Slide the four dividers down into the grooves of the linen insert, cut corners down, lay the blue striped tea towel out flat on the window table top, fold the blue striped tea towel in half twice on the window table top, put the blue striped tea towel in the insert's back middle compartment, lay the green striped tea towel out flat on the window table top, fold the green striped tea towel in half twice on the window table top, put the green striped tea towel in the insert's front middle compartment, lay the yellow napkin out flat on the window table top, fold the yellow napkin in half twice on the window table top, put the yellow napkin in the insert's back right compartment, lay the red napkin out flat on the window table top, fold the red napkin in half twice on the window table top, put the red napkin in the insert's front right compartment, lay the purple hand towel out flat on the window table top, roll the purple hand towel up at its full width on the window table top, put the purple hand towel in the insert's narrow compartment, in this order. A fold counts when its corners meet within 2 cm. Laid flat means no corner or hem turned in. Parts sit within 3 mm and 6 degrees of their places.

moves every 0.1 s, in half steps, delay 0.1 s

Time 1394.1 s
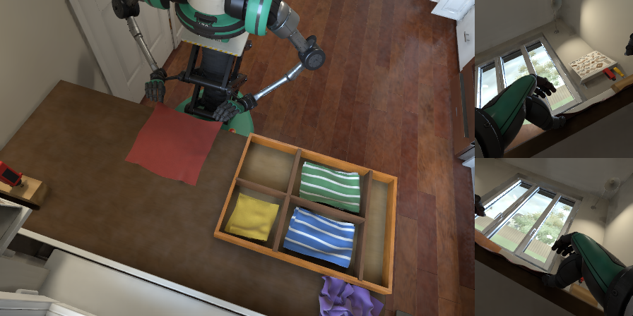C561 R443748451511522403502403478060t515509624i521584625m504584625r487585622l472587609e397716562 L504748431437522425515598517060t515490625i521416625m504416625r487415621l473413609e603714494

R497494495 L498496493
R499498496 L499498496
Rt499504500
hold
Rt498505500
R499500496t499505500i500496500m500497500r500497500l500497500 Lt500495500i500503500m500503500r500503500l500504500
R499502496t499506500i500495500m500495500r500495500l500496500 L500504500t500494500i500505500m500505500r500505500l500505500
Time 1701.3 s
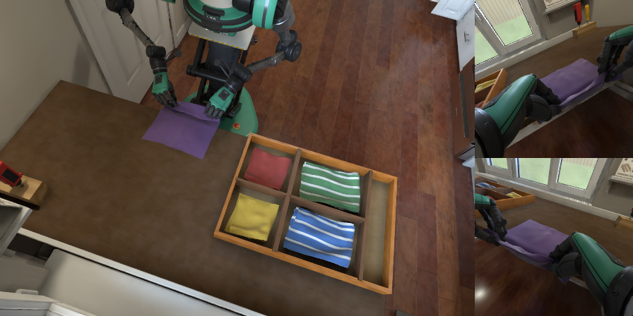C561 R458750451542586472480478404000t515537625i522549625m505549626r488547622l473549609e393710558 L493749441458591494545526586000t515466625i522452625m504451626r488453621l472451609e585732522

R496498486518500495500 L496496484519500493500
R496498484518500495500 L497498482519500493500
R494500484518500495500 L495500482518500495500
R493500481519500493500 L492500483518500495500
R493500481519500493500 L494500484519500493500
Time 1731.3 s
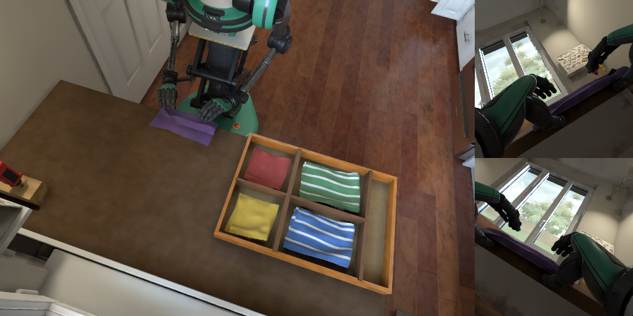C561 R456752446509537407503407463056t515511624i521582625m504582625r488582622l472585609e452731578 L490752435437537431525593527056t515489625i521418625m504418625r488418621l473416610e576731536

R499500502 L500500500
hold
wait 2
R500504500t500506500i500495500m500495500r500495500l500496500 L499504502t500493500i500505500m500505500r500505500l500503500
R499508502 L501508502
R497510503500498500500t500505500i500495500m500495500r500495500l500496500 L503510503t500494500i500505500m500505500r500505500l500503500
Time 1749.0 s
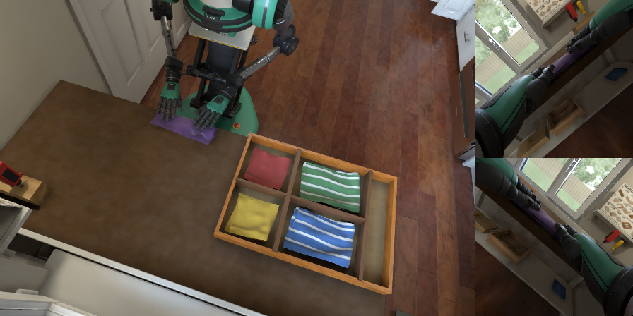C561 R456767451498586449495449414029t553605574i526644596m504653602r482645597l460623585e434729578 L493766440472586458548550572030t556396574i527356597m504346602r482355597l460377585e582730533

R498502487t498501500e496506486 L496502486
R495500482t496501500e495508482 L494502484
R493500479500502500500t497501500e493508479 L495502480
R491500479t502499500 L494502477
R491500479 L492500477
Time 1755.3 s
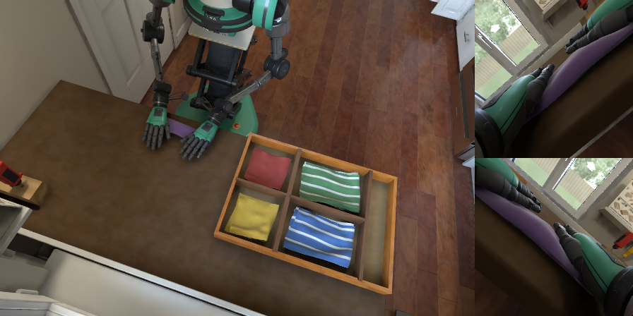C561 R446770418497586450494450414029t555604574i526644596m504653602r482645597l460623585e426735545 L481769407473586457548551572030t556396574i527356597m504346602r482355597l460377585e570737500

R495500488499498502500 L496498491e496500493
R497500489 L499500489e496500491
R497498489500500500500 L497500489e496498491
R497498489 L497498489e496498491
R497498489 L496498491e496500493
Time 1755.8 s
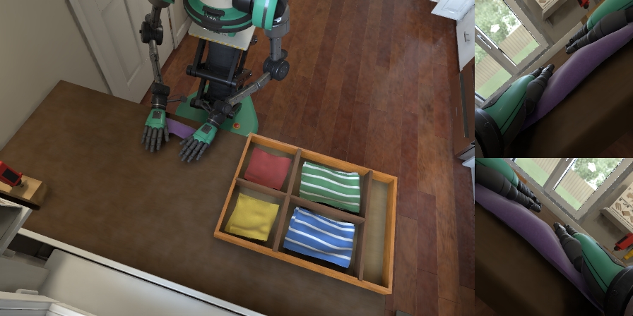C561 R445769414497586450495449414029t555604574i526644596m504653602r482645597l460623585e425735542 L481769404473586457548550572030t556396574i527356597m504346602r482355597l460377585e569737498

R496500491 L496502491e496500493
R496500491 L496500491e494500492
R494498490 L496498491
R495498488 L496500491
R496498491 L496500491
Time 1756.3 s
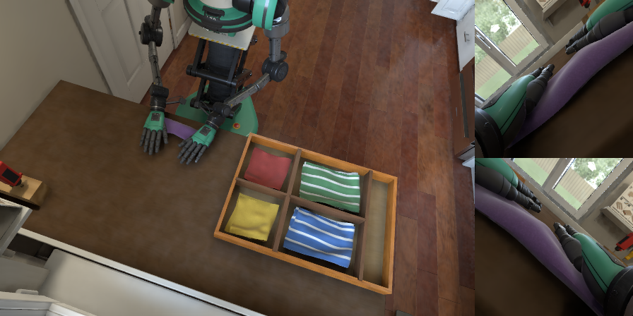C561 R443769411497586450495449414029t555604574i526644596m504653602r482645597l460623585e425735539 L479769401473586457548551572030t556396574i527356597m504346602r482355597l460377585e567737495

R498500493 L498498493
R499498496
hold
hold
R500494500 L501494498
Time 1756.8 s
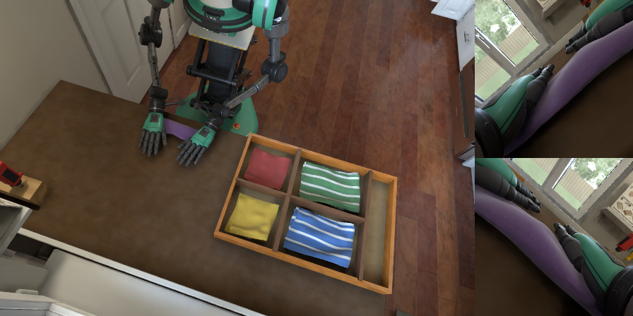C561 R443769410497586450495449414029t555604574i526644596m504653602r482645597l460623585e425735538 L479769400473586457548551572030t556396574i527356597m504346602r482355597l460377585e567737495

R500490500 L499490498
R500484500 L499482498
R499480502 L500478500
R499474502502500501500 L502474501502502501500
R499472504504500499500e474490495 L501472502506502502500
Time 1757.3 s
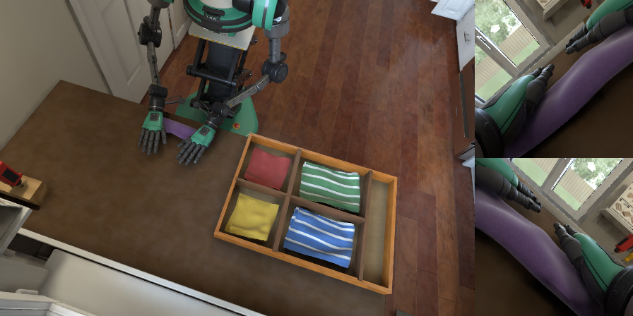C561 R443766410497586450495449414029t555604574i526644596m504653602r482645597l460623585e424734538 L479766399473586457548551572030t556396574i527356597m504346602r482355597l460377585e568736493

R502470509505498495500 L505472505508500500500
R504472514508498494500 L504472509511500499500
R504472516510498494500 L504472514511502499500
R504474516510500494500 L506474514513502499500
R503474518510500493500 L506474514513502499500
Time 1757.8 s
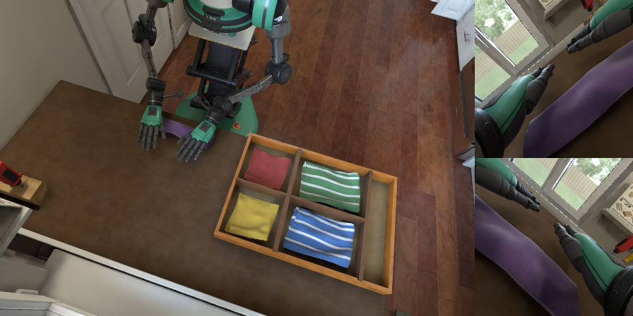C561 R444759413500589454494454411029t555604574i526644596m504653602r482645597l460623585e418732537 L480759401473589464548545575030t556396574i527356597m504346602r482355597l460377585e571735490

R503472518510500493500 L506474514513500499500
R504474516512498493500 L506474514513500499500
R504476516512498495500 L504476514513502499500
R504476516510498494500 L505474512513502499500
R501476517510500493500 L507476512513502498500
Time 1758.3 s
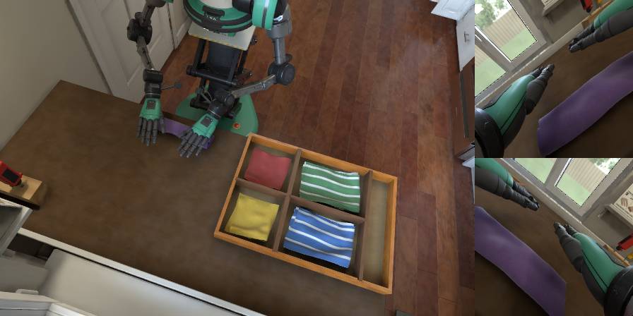C561 R445753417506593463493464407029t555604574i526644596m504653602r482645597l460623585e413729537 L481752406473593474549537579030t556396574i527356597m504346602r482355597l460377585e574733487

R502478515510500494500 L507478512511500499500
R503480511507500496500 L506480510508500500500
R502486507505498497500 L504486507506500500500
R503490505505500497500 L503490503
R501496502502500499500 L501496502502500499500
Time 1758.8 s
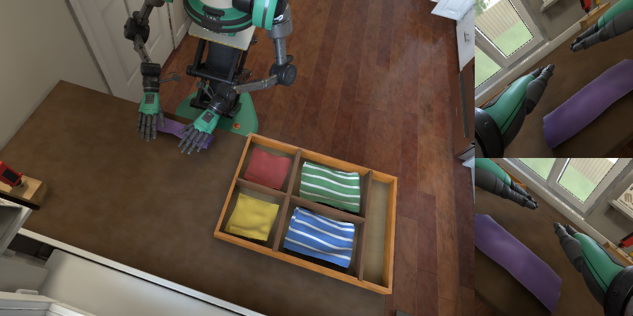C561 R446748421510595470492471405029t555604574i526644596m504653602r482645597l460623585e411727536 L483747409473595482550529582030t556396574i527356597m504346602r482355597l460377585e575732485

hold
hold
hold
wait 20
R502498507504500499500 L503498505502500499500
R504496514507502498500 L506496510507500496500
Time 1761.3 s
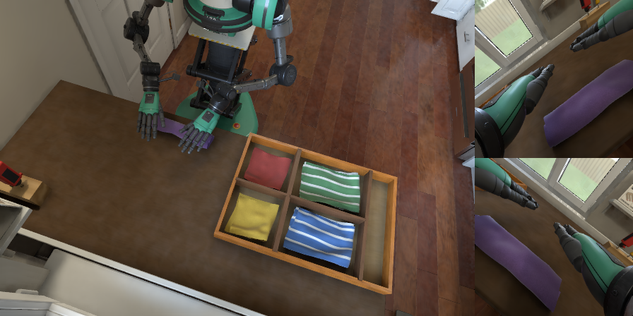C561 R446748421511595471491472404029t555604574i526644596m504653602r482645597l460623585e410727536 L483747409474595484550528582030t556396574i527356597m504346602r482355597l460377585e575732484

R507492521511504499500 L508492517510498494500
R509492526515504498500 L509492519512496493500
R511490528515504498500 L510492522512496493500
R512490530515504498500 L510492522513496491500
R511492528515504498500 L510492524515496492500
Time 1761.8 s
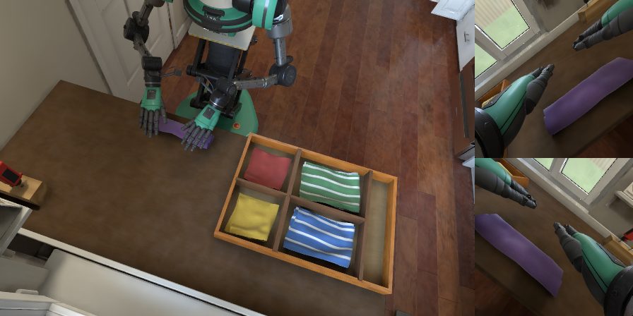C561 R448746428512598481488483402029t555604574i526644596m504653602r482645597l460623585e410727535 L486746414479598492549517585030t556396574i527356597m504346602r482355597l460377585e575732483

R511494526515502498500 L508492523515498492500
R509496519513502498500 L508494517512498493500
R506496514511502499500 L505494512507498496500
L502496507
R501498502
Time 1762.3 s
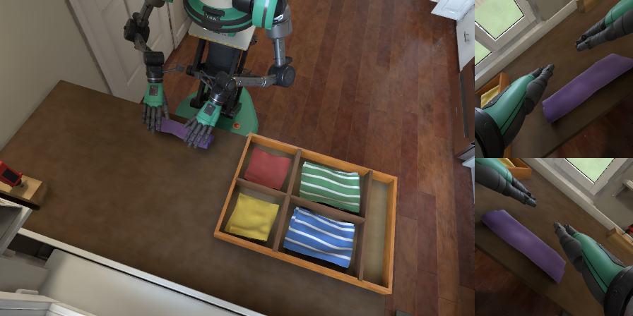C561 R450745434513599492485494401029t555604574i526644596m504653602r482645597l460623585e411727534 L488744419485599501548506588030t556396574i527356597m504346602r482355597l460377585e573732482

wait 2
Li500501500
Lt510508505i499505506m500503503r500501501
Lt522532520i497516515m500513511r501506506l501501502
Lt513562538i495525521m500526518r503516514l503503505
Lt479583544i495531520m499533516r504522517l507510511
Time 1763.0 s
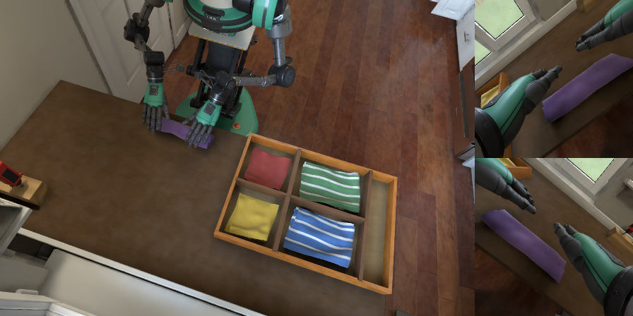C561 R450745434513599492485494401029t555604574i526644596m504653602r482645597l460623585e411727533 L488744419485599501548506588039t573415587i525367608m504356610r483359602l461378586e573732482

Lt442584529m499527512r503524515l510516514
Lt451551512m500519506l507511510
Lt473528498m500511502r501513505
Lt488511497r501509503l502504503
Rl500501498
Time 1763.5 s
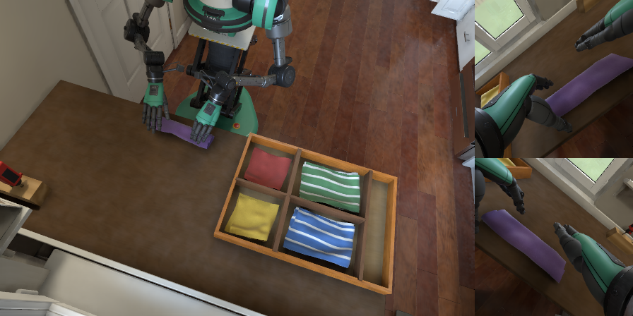C561 R450745434513599492485494401029t555604574i526644596m504653602r482645597l460623585e411727533 L488744419485599501548506588096t520510624i521394624m504393625r487391621l471395602e573732482

Rt511492504i499495506m500498502r500499500 Lt495502499l501500500
Rt523467520i497485515m500487511r501494506l500500499
Rt514438538i496476520m500471519r503484514l503496505
Rt479417544i496470520m500468517r504478517l508489511
Rt441416529m500470510r504475515l509487512
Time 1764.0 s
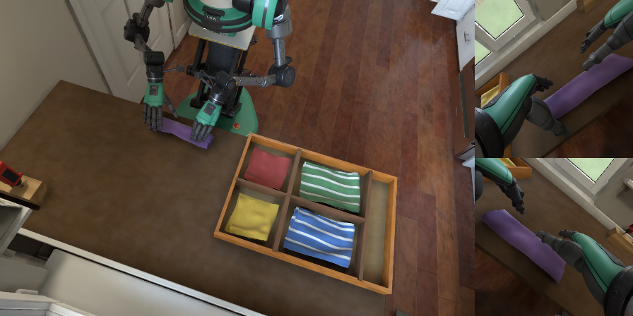C561 R450745434513599492485494401054t576559604i523624615m504631619r484633608l462619590e411727533 L488744419485599501548506588096t515512623i521394624m504394625r488393622l472397603e573732482

Rt451447511i499487506m500481504l507491508
Rt469473498r501486505l504495504
Rt488490497r500492503l502496503
hold
Rl501498501
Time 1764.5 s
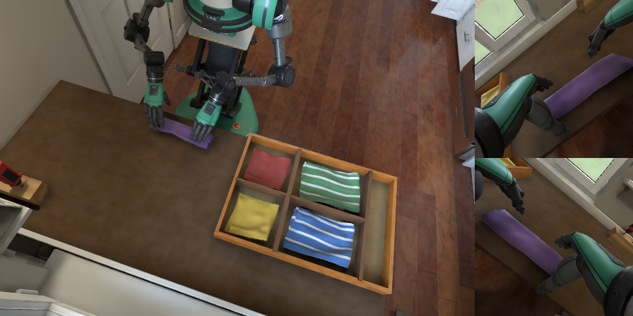C561 R450745434513599492485494401096t516488623i521606624m504607625r487607622l471605602e411727533 L488744419485599501548506588096t515512623i521394624m504394625r488393622l472397603e573732482

Rt499500500
Rt499500500
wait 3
R502502501t500507501i500494501m500497500r500498500l500499501 Lt500492502i500502501m500503500r500502500l500502501
Rt500513501i500487501m500492500r500492500l500495503 L500502500t500487501i500508501m500508500r500508500l500506503
R499504502t500516501i500485501m500487500r500488500l500492505 L499504502501500498500t500484501i500512501m500513500r500511500l500510505
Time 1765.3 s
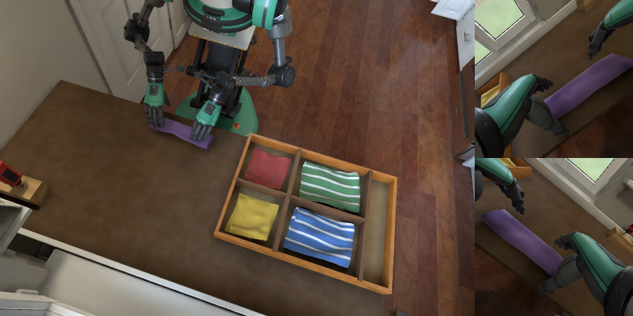C561 R451745434513599492485494401096t515492624i521601625m504605625r487605622l472604602e411727533 L488744419485599501548506588096t515508624i521395625m504396625r488395622l473399604e573732482

R499506502t500514500i500487500m500487500r500489500 L499504502t500488500i500512500m500513500r500511500l500511504
R500508500t500513500i500487500m500488500r500489500l501492504 L500504500t500488500i500512500m500512500r500511500l500512502
R500508500t500513500i500488500m500488500r500488500l501490503 L500504500t500488500i500512500m500512500r500511500l500511501
R500506500t500513500i500488500m500488500r500488500l500489502 L500506500t500488500i500513500m500512500r500511500l500512500
R500506500t500510500i500495500m500488500r500488500l500489501 L498506499t500490500i500512500m500512500r500511500l500504500
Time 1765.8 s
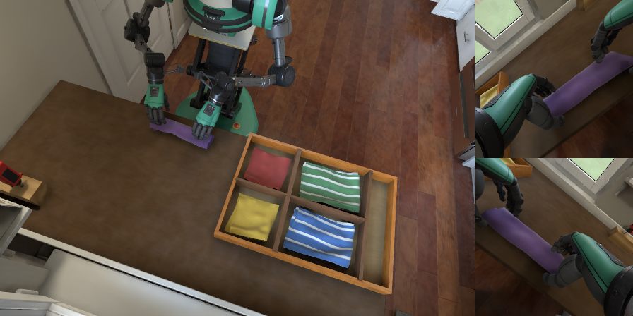C561 R450747434513599492485494401052t515515624i521579625m504584625r487585622l473588609e411728534 L488745419486599502548505588055t515486624i521417625m504416625r488414622l473419609e573732482

R502504501t500502500i500495500m500490500r500489500l500489500 Lt500502500i500501500m500501500r500508500l500501500
R502502501t500501500i500496500m500495500r500495500l500492500 L500502500t500497500i500502500m500501500r500508500l500502500
Rt500499500i500499500m500501500r500496500l500496500 Lt499500500i500503500m500502500r500502500l500502500
R500500500t500505499i500498500m499500500l500498500 Lt500496500i500505500m500505500r500504500l500504500
Rt500499500i499500500m499500500 Lt500497500i500504500m500505500
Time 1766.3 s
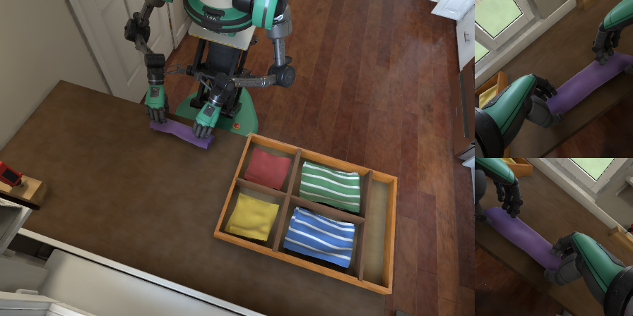C561 R451748434513599492485494401037t515521624i521572625m504574625r487573622l473575610e412728535 L487746419486599502548506588040t515481624i521426625m504425625r488426622l473425609e573732482

Rt500504500i500497500m500498500 Li500501500m501500500
Rt500500501i500499500m501498500 L500500500i500501500m500502500
R500504500t500504500i500498500 L500504500t500496499i500502500m500501500
R499508502t500499500i500501500m500499500 L499510502t500491498i500505499m500503499
R501514502 L501516502t500501500i501500500m500501500
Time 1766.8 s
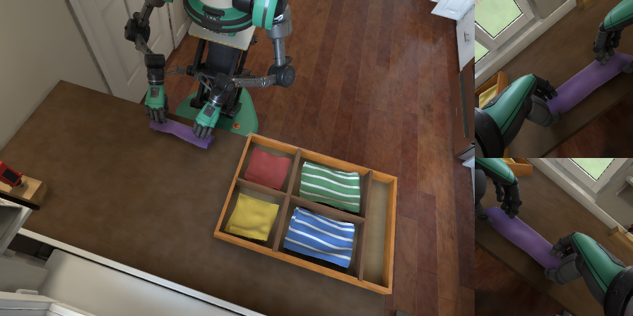C561 R451748434513599492485494401032t515524624i521570625m504572625r487572622l473574610e412728535 L487747419486599502548506588033t515476624i521429625m504428625r488428622l472426609e573732482

R501516504 L501520502t500503501i500499500
R501518504 L501522502
R501518504 L499520502
R501514502 L499516502
R499510502 L499512502
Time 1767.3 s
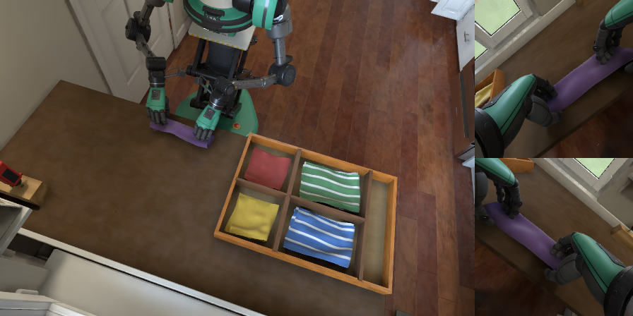C561 R451753435513599492485494401034t515522624i521571625m504572625r487572622l473574610e412728537 L487752419486599502548506588033t515477625i521429625m504428625r488428622l472426609e574732484

hold
R500502500
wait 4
L500500500
R500500500 L499502502
R500502500 L499504502
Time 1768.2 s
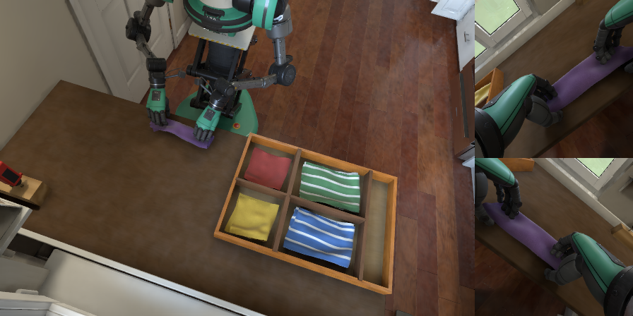C561 R451754435513599492485494401034t515522624i521571625m504572625r488572622l473574610e412729537 L487754419486599502548506588033t515477625i521429625m504428625r488428622l472426609e574733485

R502504501
L500502500
R500502500 L500502500
R500502500 L500502500
R500502500 L500502500
